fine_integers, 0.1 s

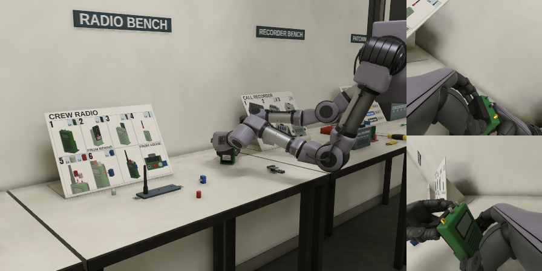R 644 78 844, -27 82 -50, 95 31 0, 54, tips 16 13 124, 24 82 125, 5 81 125, -12 43 55, -28 40 51. L 637 107 907, 28 -90 -34, -96 -30 1, 40, tips 14 -18 124, 23 -73 125, 5 -73 125, -12 -43 56, -28 -40 51. Base. Camera -166 1464 1229, 55 -81 -19, -83 -56 -1
64423,7753,84392,-12796,-17710,-7437,5388,1555,1251,12435,2363,8153,12542,500,8125,12491,-1177,4270,5550,-2773,4008,5085,63669,10726,90716,17163,-12571,11955,3988,1411,-1830,12425,2283,-7306,12517,500,-7331,12506,-1182,-4329,5557,-2772,-4000,5060,0,0,0

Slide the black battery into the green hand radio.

64158,7701,83866,-12809,-17725,-7358,3891,1566,4743,11549,2263,6555,12343,500,6418,12095,-1166,4275,5542,-2752,4016,5078,63622,10693,90081,17161,-12575,11956,2503,1761,-5117,11437,2186,-5635,12123,500,-5760,11942,-1162,-4338,5559,-2743,-3976,5109,-8,18,-1
